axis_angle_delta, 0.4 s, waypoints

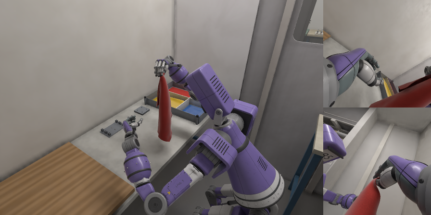R 495 -5 1322, -36 80 -49, -10 49 87, 0, tips 15 43 123, 21 54 125, 4 50 125, -13 48 121. L 539 176 1104, 11 -99 -5, -99 -11 0, 35, tips 15 -22 125, 21 -72 126, 4 -72 125, -12 -73 122. Base. Camera -150 844 1760, 52 -68 -52, -80 -60 -2

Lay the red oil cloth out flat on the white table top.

right position: 0.0 0.0 0.0; thumb: 0.2 1.5 -0.6; index: -0.1 -1.0 -0.4; middle: 0.1 -0.5 -0.3
left position: 1.9 -5.6 -2.8; rotation: -0.56 -0.03 -0.83 8.6; gripper: 3.5; thumb: 0.0 0.0 0.0; index: 0.0 0.0 0.0; middle: 0.0 0.0 0.0; ring: 0.0 0.0 0.0
base: 0.0 0.0 0.0
